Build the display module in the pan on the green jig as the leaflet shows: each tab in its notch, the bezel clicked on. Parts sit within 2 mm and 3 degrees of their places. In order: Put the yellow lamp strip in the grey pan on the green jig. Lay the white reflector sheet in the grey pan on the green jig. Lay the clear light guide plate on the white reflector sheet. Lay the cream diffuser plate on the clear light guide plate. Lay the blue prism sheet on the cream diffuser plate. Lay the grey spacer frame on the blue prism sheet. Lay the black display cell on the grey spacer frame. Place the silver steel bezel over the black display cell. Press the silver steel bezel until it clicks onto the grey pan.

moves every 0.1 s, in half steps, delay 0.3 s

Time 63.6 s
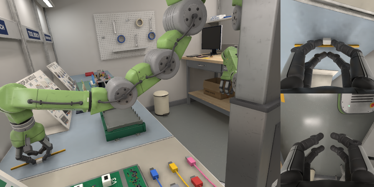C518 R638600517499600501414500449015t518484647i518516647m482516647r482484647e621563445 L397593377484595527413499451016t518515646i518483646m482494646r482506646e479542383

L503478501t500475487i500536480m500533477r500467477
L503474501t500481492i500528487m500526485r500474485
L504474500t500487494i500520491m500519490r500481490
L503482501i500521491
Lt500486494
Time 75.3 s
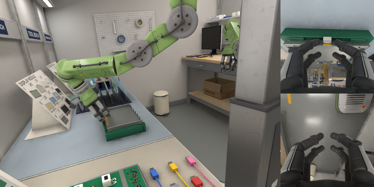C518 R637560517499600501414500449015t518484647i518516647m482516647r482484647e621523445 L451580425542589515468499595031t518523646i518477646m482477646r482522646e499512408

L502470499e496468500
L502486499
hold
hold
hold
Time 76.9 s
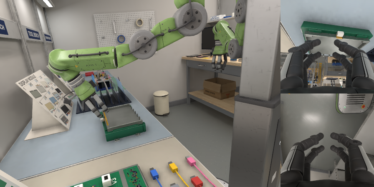C518 R623560531499600500423500436015t518484647i518516647m482516647r482484647e618523459 L453571412540589522453499588031t518523646i518477646m482477646r482522646e503506401

B518479574
B519478578
B520478580
B520477582
B520477583
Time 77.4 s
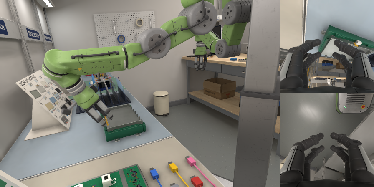C518 R595560549499600500442500419015t518484647i518516647m482516647r482484647e608523478 L461571389533589531432499573031t518523646i518477646m482477646r482522646e513506392

B521477583
B521477582
B520477581
B519477578
B518478575
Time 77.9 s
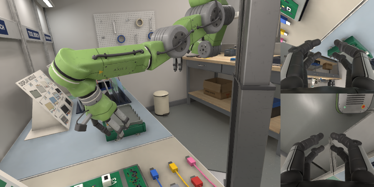C518 R556560560499600500470500405015t518484647i518516647m482516647r482484647e590523497 L478571367521589540413499549031t518523646i518477646m482477646r482522646e527506385

B517480572
B516481566
B515482561
B514484556
B512486550
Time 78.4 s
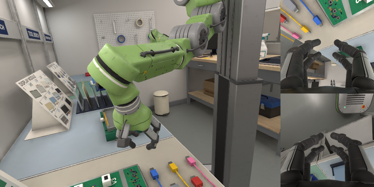C518 R519561559499600500498499400015t518484647i518516647m482516647r482484647e570523508 L499571352509589544402499522031t518523646i518477646m482477646r482522646e540506383

B510488542
B508490535
B506492527
B504494519
B503497511
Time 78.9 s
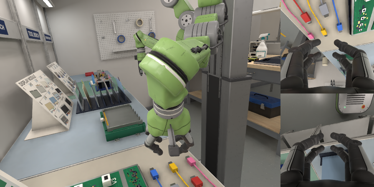C518 R495561552499600499517500401015t518484647i518516647m482516647r482484647e556523512 L514571345501589545400499503031t518523646i518477646m482477646r482522646e549506383

hold
hold
hold
hold
hold
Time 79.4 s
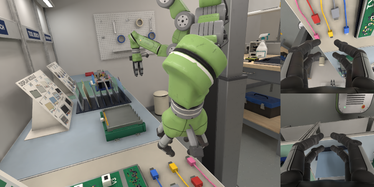C518 R489560550499600499522500402015t518484647i518516647m482516647r482484647e553523512 L519571344499589545400499498031t518523646i518477646m482477646r482522646e551506384

R496496500502494499500
R488492497504488498500
R479492492505484497500e493486508
R474492488507480497500e491482509
R469488486510472498500e487482510
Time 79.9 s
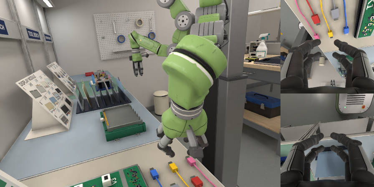C518 R488560549500600501525501403015t518484647i518516647m482516647r482484647e552522513 L519571344499589545400499498031t518523646i518477646m482477646r482522646e551506384

R465486486512468497500e485482509
R462488485511468495500e478482510
R459488484511468495500e476486509
R459486484512466497500
R458486482512466497500
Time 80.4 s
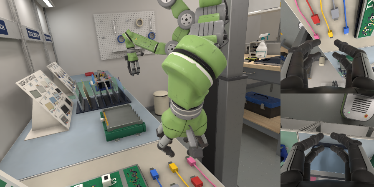C518 R479557545503599510547507412015t518484647i518516647m482516647r482484647e548517516 L519571343499589545400499498031t518523646i518477646m482477646r482522646e551506384

R460486481512468497500
R463486482512468497500
R461484483512466497500
R461486483513466494500
R463486482511468495500
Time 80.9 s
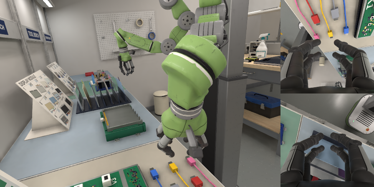C518 R468554540502598522572513432015t518485647i518516647m482516647r482484647e540514517 L519571344499589545400499498031t518523646i518477646m482477646r482522646e551506384

R464486484512468497500
R465486486512466497500
R465488486511466495500
R464488484511468495500
R463486482512468497500
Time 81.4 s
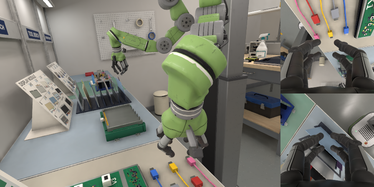C518 R457550534498594534590516460015t518485647i518516647m482516647r482484647e533512516 L519571343499589545400499498031t518523646i518477646m482477646r482522646e551506384

R463486482512466497500
R461486483514466496500
R462486485512466497500
R462488485511466495500
R464488484511468495500
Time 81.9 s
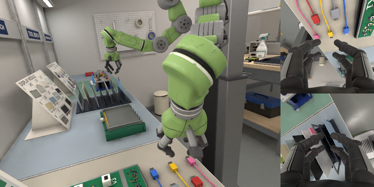C518 R447547529491590543599514492015t518485647i518516647m482516647r482484647e526510513 L519571343499589545400499498031t518523646i518477646m482477646r482522646e551506384

R461488483512468497500
R458500486511470495500
R456514492510474493500
R465530501506486495500
R478544506501496497500
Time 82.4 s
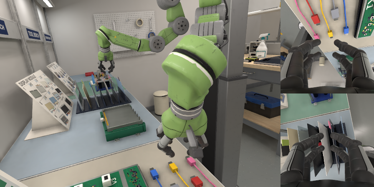C518 R436544524482585549597508523015t518485647i518516647m482516647r482484647e520509510 L519571343499589545400499498031t518523646i518477646m482477646r482522646e551506384

R494544507
R505534506
R507516506
hold
hold
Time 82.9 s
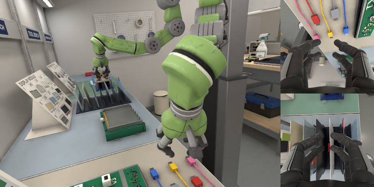C518 R429553524481584550595502532015t518485647i518516647m482516647r482484647e517512510 L518571343499589545400499498031t518523646i518477646m482477646r482522646e551506384

R501500502
hold
hold
R501500502
R503502501
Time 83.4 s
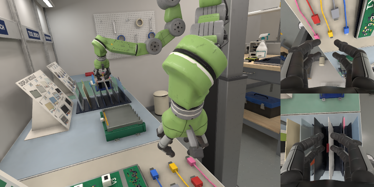C518 R429555524480584550595503532015t518485647i518516647m482516647r482484647e518512510 L519571343499589545400499498031t518523646i518477646m482477646r482522646e551506384

R503502501
hold
hold
R502500504t500505500i500495500m500495500r500505500
hold
